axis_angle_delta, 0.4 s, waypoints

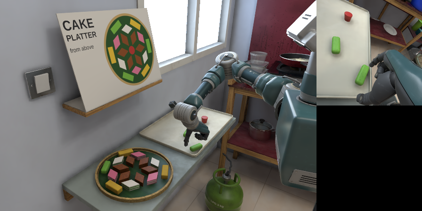R 399 -251 66, 14 -10 -98, -58 -81 0, 49, tips 15 3 124, 15 91 126, 6 43 74, -10 40 66, -21 39 60. Base. Camera 238 673 666, 31 -85 -42, -94 -34 1

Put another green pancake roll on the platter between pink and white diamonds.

position: -1.1 -2.3 -1.1; rotation: 0.04 0.41 -0.91 0.9; gripper: 5.0; thumb: 0.0 0.0 0.0; index: 0.0 0.0 0.0; middle: 0.0 0.0 -0.1; ring: 0.0 0.0 -0.1; little: 0.0 0.0 0.0
base: 0.0 0.0 0.0
